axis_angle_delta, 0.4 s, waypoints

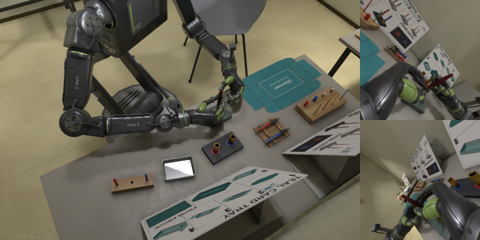R 488 -56 854, 0 100 0, 100 0 0, 9, tips 15 34 125, 24 58 126, 6 59 126, -10 40 59, -21 40 54. L 489 0 818, 0 -100 0, -100 0 0, 30, tips 15 -24 125, 24 -70 125, 6 -69 126, -10 -40 66, -21 -39 60. Base. Camera 714 -633 1640, -31 45 -84, 80 60 3

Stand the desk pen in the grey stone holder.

right position: 0.0 0.1 0.9; gripper: 0.0; thumb: 0.1 1.1 -0.4; index: -0.1 -0.6 -0.2; middle: 0.0 -0.5 -0.2; ring: 0.0 0.2 -0.3; little: 0.0 0.1 -0.2
left position: 0.0 -0.4 0.1; gripper: 2.3; thumb: 0.0 -0.5 0.0; index: 0.0 0.4 0.0; middle: 0.0 0.3 -0.1; ring: 0.0 0.0 0.0; little: 0.0 0.0 0.0
base: 0.0 0.0 0.0
